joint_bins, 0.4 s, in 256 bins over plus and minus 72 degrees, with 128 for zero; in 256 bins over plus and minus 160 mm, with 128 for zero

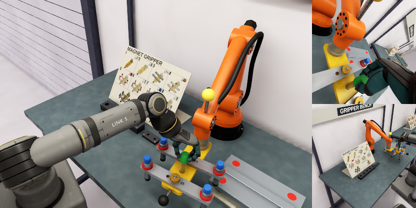R joints -83 -47 -82 104 -77 64 56, 465 -231 211, -3 0 -100, 76 -64 -2, 19, tips 12 22 104, 17 53 105, 3 53 105. Torso joints 556. Base. Camera 105 -602 782, 45 67 -60, 83 -55 1

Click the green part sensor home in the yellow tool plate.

128 128 128 128 128 128 128 12 128 128 128 128 128 128 128 128 128 128 128 128 128
